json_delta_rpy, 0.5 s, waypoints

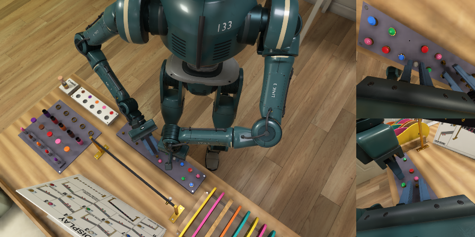R 321 -142 33, 64 60 -48, 69 -73 0, 17. L 331 -59 21, 0 0 -100, -23 -97 0, 19. Base. Camera 698 47 1037, -47 -10 -88, -17 99 -3

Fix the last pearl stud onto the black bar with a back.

{"right": {"position": {"x": 8.0, "y": 7.2, "z": -12.2}, "rotation": {"roll": 0.0, "pitch": 0.1, "yaw": 0.0}}, "left": {"position": {"x": -0.5, "y": -0.4, "z": -7.1}, "rotation": {"roll": -0.1, "pitch": -0.1, "yaw": 0.0}}, "base": {"forward": 0.0, "left": 0.1, "turn_left": 0.0}}
